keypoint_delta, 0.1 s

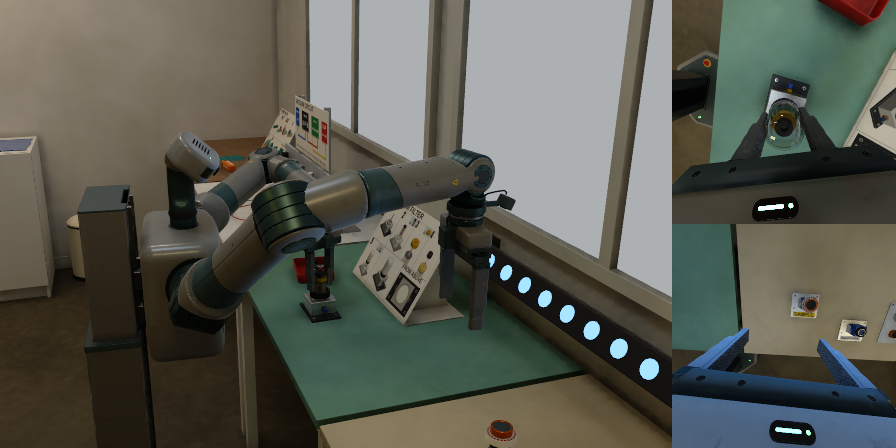R 232 552 1182, 0 100 0, 23 0 -97, 128. L -47 800 1870, 0 100 0, 73 0 68, 57. Base. Camera 890, 0 31 95, 100 0 0

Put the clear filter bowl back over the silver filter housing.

R500500500 L502503499492499493506499508 B500500500
